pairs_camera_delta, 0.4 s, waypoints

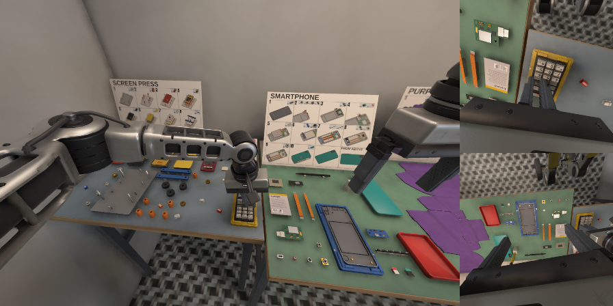R 269 50 252, 0 80 60, -100 2 -3, 110. L 62 152 470, 17 80 58, -98 7 19, 12. Base. Camera 442, 0 -80 -60

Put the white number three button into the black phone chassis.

R: position x=+0 y=+0 z=+0 | L: position x=-1 y=-1 z=+2 rotation rx=+0.1 ry=+0.0 rz=+0.0 grip=-5 | base forward=+0 left=+0 turn_left=+0.0
